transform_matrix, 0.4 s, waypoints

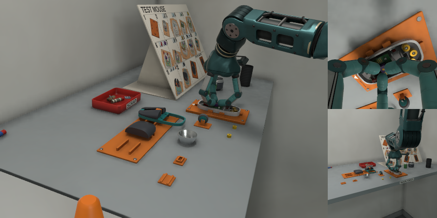R 239 -362 22, 1 0 -100, 17 98 0, 10, tips 0 -13 136, 12 7 137, -12 7 137. Base. Camera 633 317 307, -31 -87 -38, -95 30 8
matrix: -0.985 0.174 0.009 0.239 0.174 0.985 -0.001 -0.362 -0.009 0.001 -1.000 0.022; gripper: 0.010; thumb: 0.000 -0.013 0.136; index: 0.012 0.007 0.137; middle: -0.012 0.007 0.137
base: 0.000 0.000 0.000

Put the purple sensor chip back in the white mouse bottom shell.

matrix: -0.985 0.170 0.010 0.240 0.170 0.985 0.002 -0.363 -0.010 0.004 -1.000 0.019; gripper: 0.000; thumb: 0.000 -0.010 0.134; index: 0.007 0.004 0.134; middle: -0.007 0.004 0.134
base: 0.000 0.000 0.001
